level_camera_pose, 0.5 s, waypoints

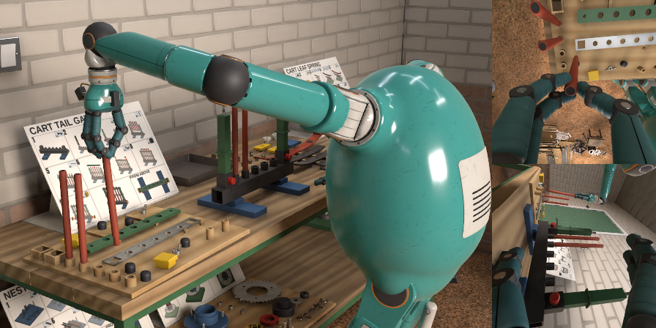R 232 561 1999, -75 -21 -62, 28 -96 -2, 126, tips 0 -75 146, 12 74 147, -12 74 147. L -297 390 1461, 0 100 0, 64 0 77, 1, tips 0 10 144, 12 -12 146, -12 -4 145. Base. Camera 1523, 0 28 96, 100 1 0
R558640750425479438528404498126t500500500i500500500m500500500 L426598615500600500564500577001t500500500i500500500m500500500 B500500500

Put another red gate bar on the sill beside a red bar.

L457591655499600500589501546000t500483491i500519491m500508497
